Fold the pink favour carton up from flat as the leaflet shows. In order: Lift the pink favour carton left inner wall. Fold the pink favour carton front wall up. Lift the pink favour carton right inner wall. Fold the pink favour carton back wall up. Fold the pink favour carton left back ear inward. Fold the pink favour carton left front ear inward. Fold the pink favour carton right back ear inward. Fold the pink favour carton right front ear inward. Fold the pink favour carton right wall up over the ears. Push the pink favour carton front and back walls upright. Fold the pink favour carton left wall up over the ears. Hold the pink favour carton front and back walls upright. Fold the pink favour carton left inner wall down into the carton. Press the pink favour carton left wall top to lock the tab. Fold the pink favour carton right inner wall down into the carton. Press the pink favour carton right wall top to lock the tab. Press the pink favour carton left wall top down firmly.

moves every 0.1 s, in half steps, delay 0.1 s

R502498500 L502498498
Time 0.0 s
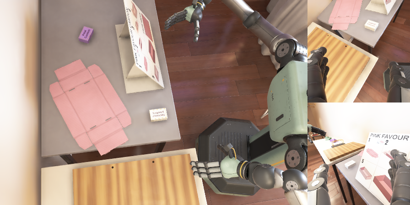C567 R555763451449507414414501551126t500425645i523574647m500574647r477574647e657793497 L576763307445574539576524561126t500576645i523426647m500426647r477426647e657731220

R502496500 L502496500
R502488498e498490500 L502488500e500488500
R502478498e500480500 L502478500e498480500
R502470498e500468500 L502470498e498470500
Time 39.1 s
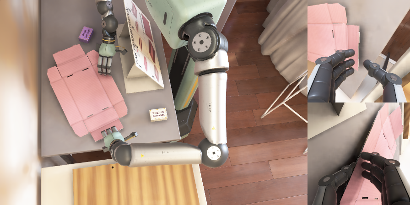C567 R467814423491573432483432429004t500491641i523513645m500513645r477512644e455738543 L481804336477586546537552423006t500512641i523486645m500488645r477488645e568721303

Lt500497500i500501500m500501500r500501500
L500496504t500506504i500497502m500497502r500498502
L494490524498496499500t500502502i500501501m500500501
L487482545498494499500t500499500i500500501m500501500r500502500
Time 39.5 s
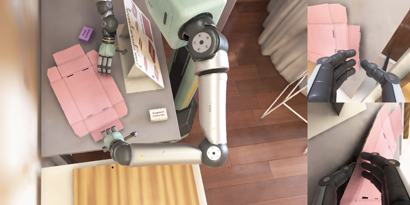C567 R467814423491573432483432429004t500491641i523513645m500513645r477512644e455738544 L480803337477586546538551423012t500515644i523485646m500486646r477486647e568722303

L478478568498494499500t500501501i500500501m500500501r500501500
L466480577498492499500t500500501m500500501
L455490580t500494498i500504499m500503499r500503499
L447500579t500500501i500502500m500501500r500499500e434528513
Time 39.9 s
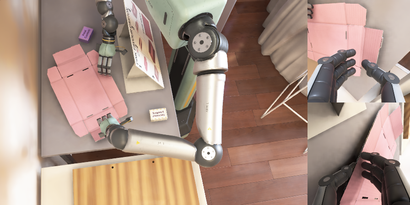C567 R467814423491573432483432429004t500491641i523513645m500513645r477512644e455738543 L473800353476587544542550424010t500514645i523485647m500486647r477488646e561726304

L445504579t500501500r500499500e425528517
L444506577
L447508576
L445510575
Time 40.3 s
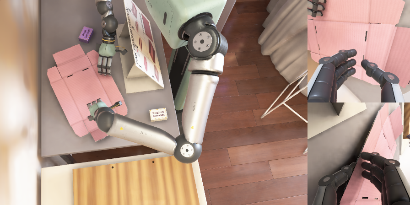C567 R467814423491573432483432429004t500491641i523513645m500513645r477512644e455738543 L461801370476587544542550424010t500515645i523487647m500487647r477487646e545732309

L445514575
Rt500519490i500485494m500484493r500486494 L447518574
L451524571
R501502503t500515493i500489496m500488495r500490496 L458534564
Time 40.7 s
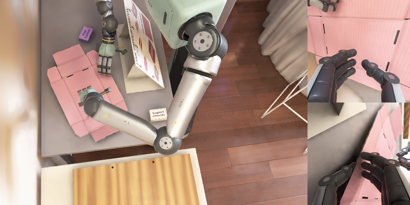C567 R467814423492573432483432429004t500490641i523513645m500513645r477512644e455738543 L448807387476587544542550424011t500515645i523487647m500487647r477487646e530738318

R491500509504492500500t500505498i500496499m500496499r500496499 L474550541
R480498512504486500500t500500499i500501500m500501500r500501500 L490560519
Rt500500499 L501558503
R499494497i500499500m500499500r500501500 L507550495
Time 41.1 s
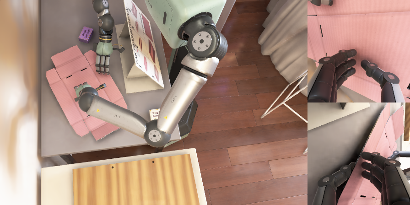C567 R464815425496574433487433427010t500485643i523516645m500513645r477512644e453735545 L445818391476587544542550424003t500507641i523487647m500487647r477487646e526744324

R503482490509504500500m500501500 L507536495t500505503
R494468486513514500500t500503498i500500499m500502500r500502500 Lt500512507
R485462481515518501500t500500499i500505500m500507501r500506501 Lt500516509
R477460479514518503500t500494500i500512501m500510501r500511502 Lt500519510
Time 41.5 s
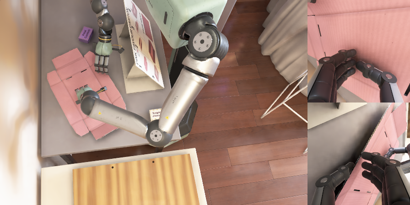C567 R463810423490579440480439423019t500480644i523517645m500517646r477516645e450736540 L445819390475586544542550424000t500503639i523486647m500487647r477487646e527745324

R469466477512518504500t500492500i500509501m500510501 Lt500522510
R463472476509520505500t500494500i500506501r500507501 Lt500525510
R458480476504520505500t500498499 Lt500526510
R458490478501520503500r500502500e480502465 Lt500528510
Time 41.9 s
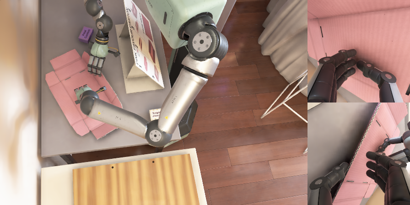C567 R456806419481582446471443423038t500468645i523525646m500525646r477524646e445737532 L444819391475586544541551424000t500505641i523487647m500487647r477487646e527745324

R456502477501518503500t500503499 Lt500530509
R456512477501516503500t500504500r500501500 Lt500531509
R456520477501512503500t500504500 Lt500533508
R463526480t500504500 Lt500534508
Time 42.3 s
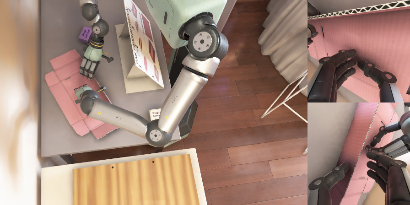C567 R447808414474582449463443427036t500471644i523525646m500525646r477525646e442739526 L444818391474586544541551425003t500507642i523487647m500487647r477487646e527745324

R475520487499502502500 Lt500535508
R490506497t500503501
R503492504499500502500 Lt500535507
R517482511499496502500 Lt500536507
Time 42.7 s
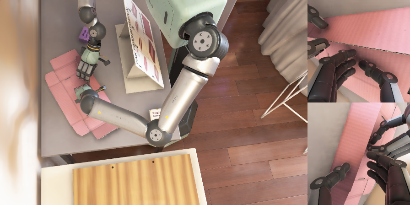C567 R446809414475582449463443427034t500473645i523525646m500525646r477525646e443739525 L444818391474586544541551425004t500509642i523487647m500487647r477487646e527745324

R536474521499488502500t500502501
R551468531500480500500t500503500i500499500m500499500r500499500 Lt500536507
R546460549500472500500t500503499 L513514498t500536507
R530456563502466501500t500507498i500497500m500496500r500496500 L512508499t500537507
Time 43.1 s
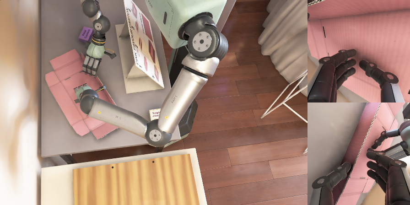C567 R455802421482582446474443422032t500474645i523524646m500524646r477525646e444734533 L444818392474586544541551425007t500511643i523487647m500487647r477487646e526745324

R498466569504462500500t500507498i500497500 L512508499
R467480566503462499500t500507498i500496499m500496499r500496499e519422567
R444490563503462499500t500500501i500499500m500498500r500499500 Lt500530505
R432498561503460499500t500502501i500496500m500496500r500496500 Lt500528505
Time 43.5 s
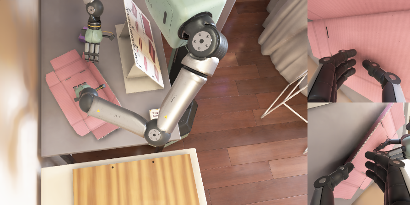C567 R448797437499583445500445417022t500480644i523521646m500520646r477521646e448718548 L444816393474586544541551425013t500517645i523487647m500487647r477487646e526744325

R426504558504460500500i500497501 Lt500527505
R421508556504462500500t500503501i500496501m500496501r500496501 Lt500526505
R418514548503464499500t500504500i500496500m500496500r500496500 Lt500525505
R418522540503464499500t500504500i500495500m500495500r500495500 Lt500524505
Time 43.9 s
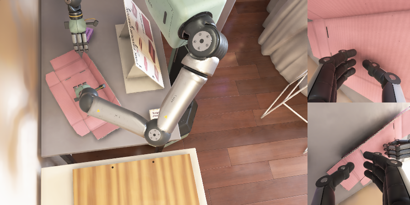C567 R431799450515584449523446419015t500483645i523517647m500516647r477516647e449713551 L444816393474586544541551425012t500517645i523487647m500487647r477487646e526744325

R414530534502466501500t500505498i500497499m500497499r500497499 Lt500523505
R415536528500470500500t500512496i500494498m500494498r500494498 Lt500522505
R441546514500478500500t500500501i500498500m500499500r500499500 Lt500521505
R470548502502484501500t500503500i500498500m500498500r500498500
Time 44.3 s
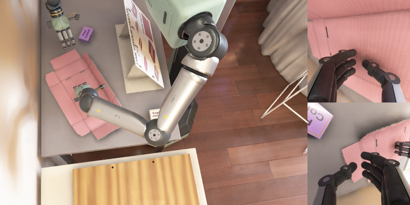C567 R417807455525584452538446425004t500490643i523512645m500512646r477512645e443717542 L444817392475586544541551425011t500516645i523487647m500487647r477487646e526744324

R492530498t500495502i500502501m500501501r500501501 Lt500520505
Ri500501501
Lt500519504
hold
